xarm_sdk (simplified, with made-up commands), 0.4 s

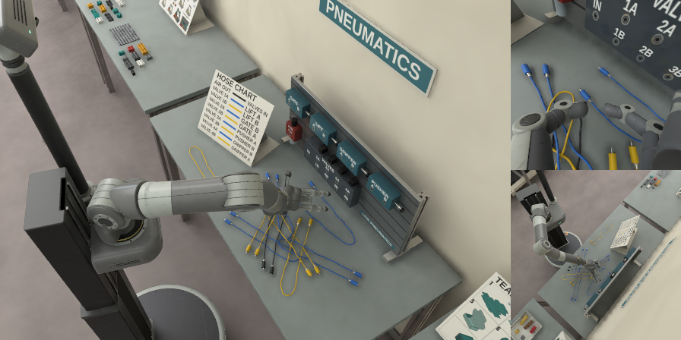R 687 199 57, 51 51 -69, 79 -59 15, 23, tips 0 -24 158, 30 125 157, 0 22 160, -30 125 157. Base. Camera 298 -835 1515, 14 63 -76, 97 -24 -2
arm.set_servo_cartesian([687.3, 199.0, 57.0, 167.7, -45.2, 62.0])
arm.set_gripper_position(127)
arm.move_thumb(0.0, -24.4, 157.6)
arm.move_index(30.3, 124.9, 156.7)
arm.move_middle(0.0, 21.8, 160.1)
arm.move_ring(-30.3, 124.9, 156.7)
base.move(0.0, 0.0, 0.0)

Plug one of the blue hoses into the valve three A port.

arm.set_servo_cartesian([689.8, 196.6, 51.8, 168.6, -45.3, 64.7])
arm.set_gripper_position(131)
arm.move_thumb(0.0, -24.6, 158.0)
arm.move_index(30.3, 124.4, 156.2)
arm.move_middle(0.0, 21.9, 159.6)
arm.move_ring(-30.3, 124.4, 156.2)
